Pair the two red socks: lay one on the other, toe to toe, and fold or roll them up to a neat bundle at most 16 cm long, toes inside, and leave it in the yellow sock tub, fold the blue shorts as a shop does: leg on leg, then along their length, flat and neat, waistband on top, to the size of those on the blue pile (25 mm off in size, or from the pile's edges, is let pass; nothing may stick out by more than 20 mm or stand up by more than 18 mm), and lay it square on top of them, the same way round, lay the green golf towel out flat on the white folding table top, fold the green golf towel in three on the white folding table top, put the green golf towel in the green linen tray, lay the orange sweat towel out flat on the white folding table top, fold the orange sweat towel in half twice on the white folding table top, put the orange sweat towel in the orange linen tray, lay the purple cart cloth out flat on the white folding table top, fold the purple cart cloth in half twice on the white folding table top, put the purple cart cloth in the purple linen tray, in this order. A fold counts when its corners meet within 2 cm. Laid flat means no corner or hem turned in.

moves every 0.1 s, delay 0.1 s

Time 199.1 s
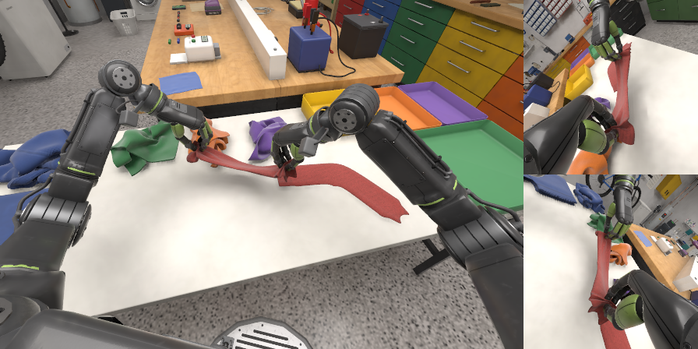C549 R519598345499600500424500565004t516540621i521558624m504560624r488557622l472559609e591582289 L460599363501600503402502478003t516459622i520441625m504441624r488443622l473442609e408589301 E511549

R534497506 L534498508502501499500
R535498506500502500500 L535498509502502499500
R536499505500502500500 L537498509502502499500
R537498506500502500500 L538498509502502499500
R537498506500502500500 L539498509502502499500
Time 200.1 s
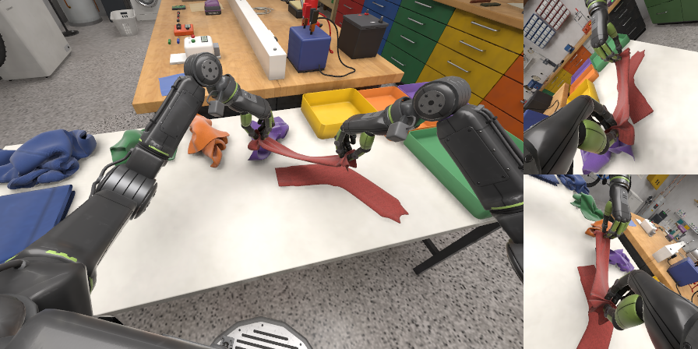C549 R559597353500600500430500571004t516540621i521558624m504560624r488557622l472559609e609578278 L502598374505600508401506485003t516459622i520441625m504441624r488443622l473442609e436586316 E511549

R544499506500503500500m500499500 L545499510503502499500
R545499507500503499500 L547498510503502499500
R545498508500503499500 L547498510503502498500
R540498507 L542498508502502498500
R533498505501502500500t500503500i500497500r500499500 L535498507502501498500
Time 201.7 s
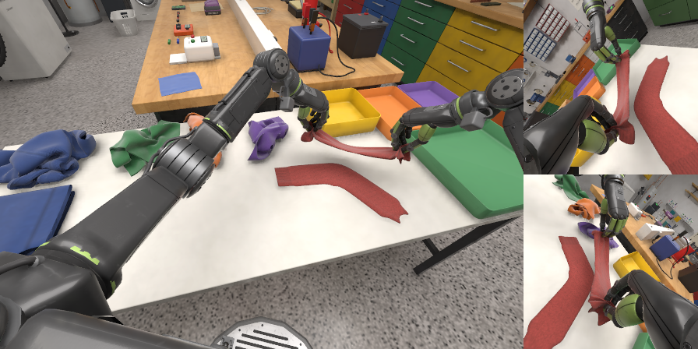C549 R594597360500600500435500576002t516541623i521558625m504558625r488554622l472556609e615573273 L538598383509599514401510491003t516459622i520441625m504441624r488443622l473442609e466574320 E511549

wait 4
Rt500507498
R498498499
hold
R498501497i499494498 L498501498499500500500
R497504496 L498504496
R497508494 L497508494499500501500
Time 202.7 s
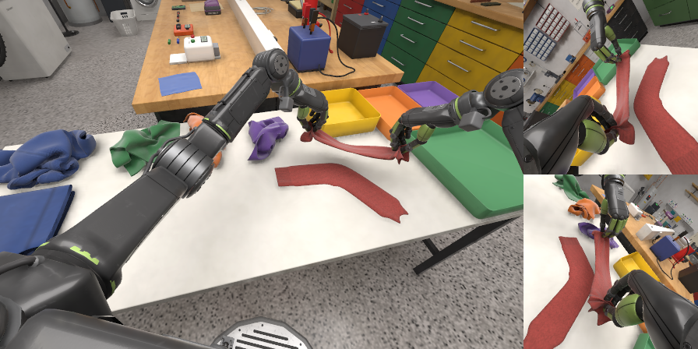C549 R594597359500600500435500576001t515541623i521557625m504557625r488552622l472554609e615573273 L538598383509599514401510491003t516459622i520441625m504441624r488443622l473442609e465574320 E511549

R496511492 L496511493498500502500
R496514491501501501500 L495513492
R496515490 L495514492498500501500
R496515490500500500500 L495515491497500501500
R495516490 L495515491497500501500
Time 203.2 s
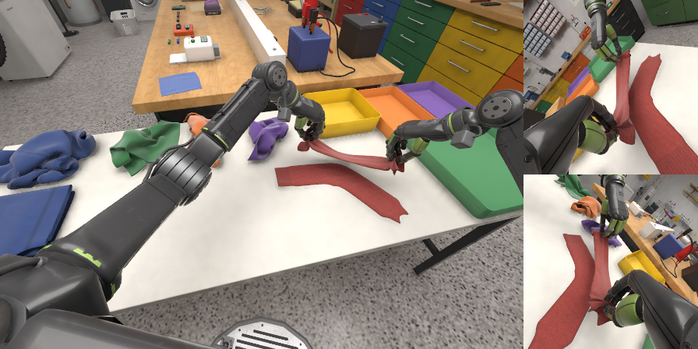C549 R592605355499600500435499576001t515541623i521557625m504557625r488552622l472554609e617579267 L536606379506599510401507491003t516459622i520441625m504441624r488443622l473442609e463580318 E511549

R495516490 L495515491498500502500
R495516490 L495514491498500502500
R495515490 L495515491498500501500
R495516490e503505490 L496515491498500501500
R495516490 L496516491498501501500
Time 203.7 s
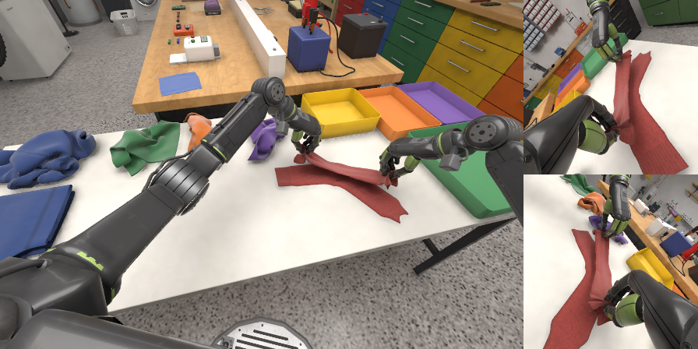C549 R590613351500600500435500576001t515541623i521557625m504557625r488552622l472554609e618583262 L534614375504600506401504490003t516459622i520441625m504441624r488443622l473442609e461584317 E511549

R495516490 L496516490497501501500
R495516490 L495516490497500501500
R495516490 L496515490498500501500
R495514491 L496515491498500501500
R496511493 L496513492
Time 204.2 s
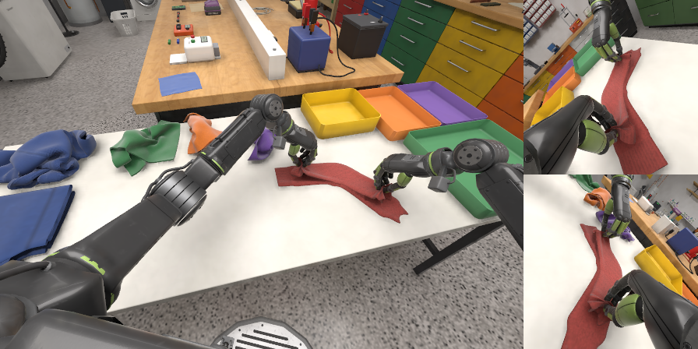C549 R588623346500600500435500576001t515541623i521557625m504557625r488552622l472554609e620586256 L532623370501600502400502491003t516459622i520441625m504441624r488443622l473442609e460590314 E511549

R497508495 L496509494499500501500
R498506496 L497505496
R498503497 L498503498
hold
L499499499
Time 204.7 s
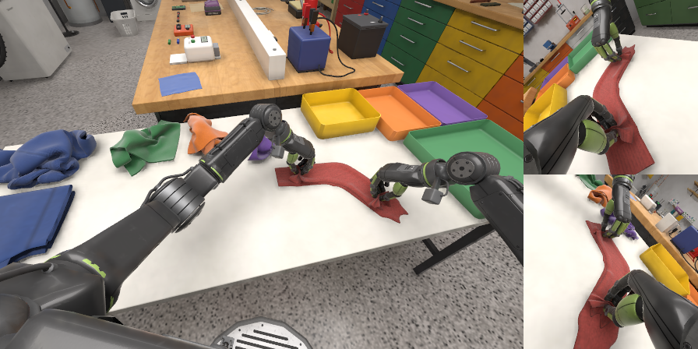C549 R587628343499600500435500576001t515541623i521557625m504557625r488552622l472554609e620588254 L531628368500600500400500491003t516459622i520441625m504441624r488443622l473442609e458593313 E511549

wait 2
R499499499
R499500499 L499499499
L499500499
R499500499 L499501499
R499500499
R499500500 L499500499
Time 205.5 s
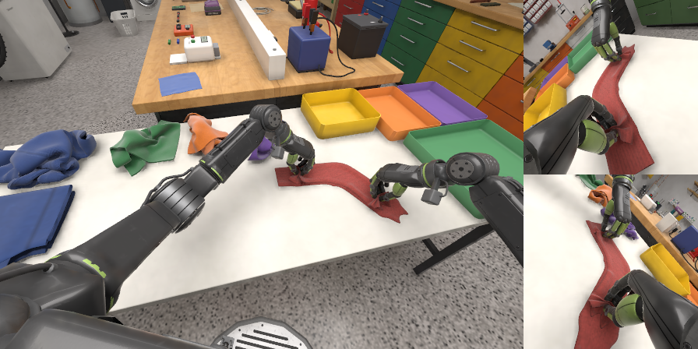C549 R587628343500600500435500576001t515541623i521557625m504557625r488552622l472554609e620588254 L531629367500600500400500491003t516459622i520441625m504441624r488443622l473442609e458593312 E511549

R499500500 L499500499
R499500499 L499500499t500495499m500501500
R500498498t501505498i500495499m500499500r500501500l500501500 L498498499t500497499i500503499m500501500r500499500l500499500
R501496497t500499500i500498500m500501500r500504500l500504500 L496496499t499503501i501500500m500498501r500496500l500496501
R502496496t500490501i500506500m500507500r500507499l500508500 L495496499t499513502i501493501m500493501r500491500l500491501
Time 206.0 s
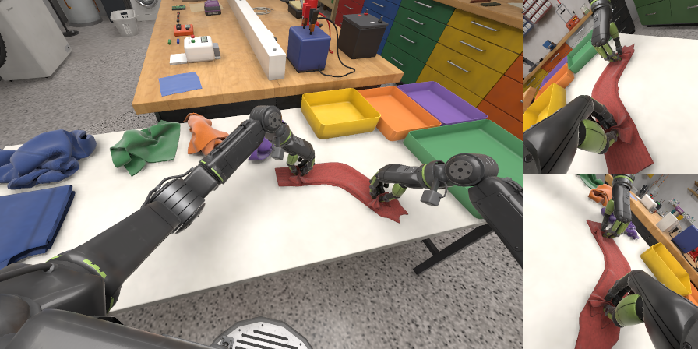C549 R587629343500600500435500576001t515541623i521558625m504557625r488553622l472554609e620588253 L531629367500600500400500491003t516459622i520441625m504441624r488443622l473442609e458593312 E511549

R502497496t500494501i500503500m500503500r500507500 L495497499t499510502i500496501m500497501r500494500l500494500
R501498496t500485501i500512500m500511501r500509500l500513500 L495498499t500516501i500489500m500491500r500491500l501492500
R501498496t500496500i500503500m500502500r500505501l500505500 L496498499t500504501i500498500m500499500r500498500l500497500
R502498496t500489500i500510500m500510500r500510500l500510500 L496499499t500510500i500491500m500491500r500490500l500490500
R502499496t500499500i500501500m500501500r500504500l500502500 L495499499t500502500i500499500m500498500r500497500l499497500
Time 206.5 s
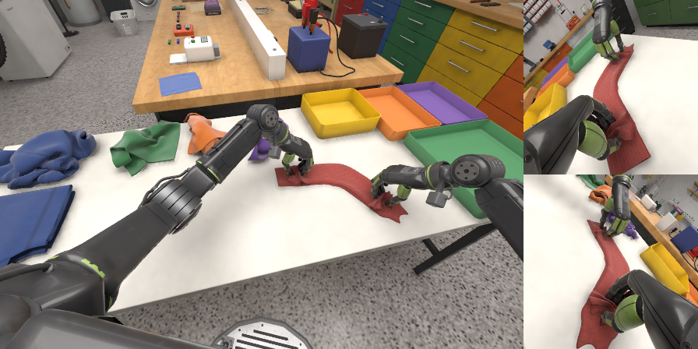C549 R588628342500600500435500576023t515528624i521566625m504566625r488563622l472568609e621588252 L529628367500600500400500491026t515474624i521432625m504433625r487433622l473432610e457593312 E511549

R502499496t500490500i500510500m500510500r500510500l500510500 L495499499t500509500i500491500m500490500r500490500l500490500
R502498496t500498500i500501500m500502500r500503500l500502500 L495499499t500501500i500499500m500499500r500499500l500499500
R501498496t500489500i500510500m500511500r500511500l500511500 L495499499t500509500i500491500m500491500r500491500l500491500
R501499496t500498500i500501500m500501500r500503500l500501500 L495498499t500502500i500499500m500499500r500499500l500499499
R502499496t500489500i500511500m500510500r500511500l500510500 L496498498t500510500i500491500m500491500r500491500l501493500
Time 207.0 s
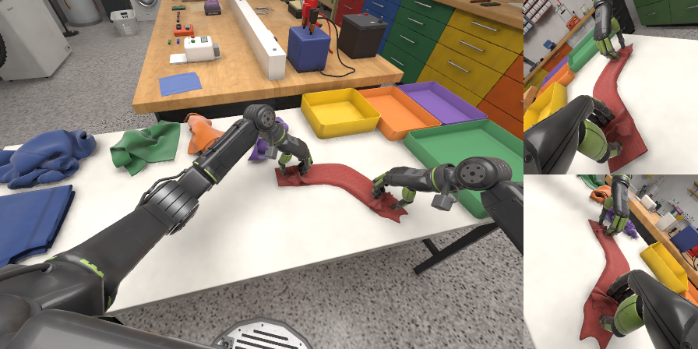C549 R590628340500600500435500576037t515521624i521573625m504573625r488573622l472575609e622587250 L527628367500600500400500491039t515480624i521426626m504426625r487425622l472423610e455594312 E511549

R502499496i500507500 L496499498l500494500
R501499497t500493500 Lt500506500m500494500
hold
hold
hold
R499496499 L498496499
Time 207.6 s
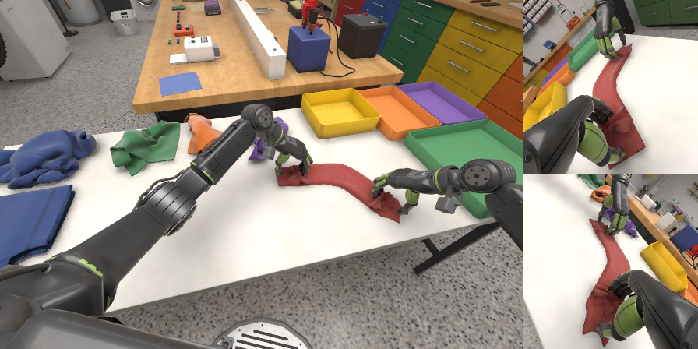C549 R591628338500600500435500576058t515510624i521583626m504583625r488584622l472585609e623587248 L525628367500600500400500491058t515490624i521417626m504417625r487416622l472414610e454595312 E511549

R499492499 L498493499
R499489499 L498490500
R499488499 L499488500
R499488500 L499488499
R499488500 L499490499
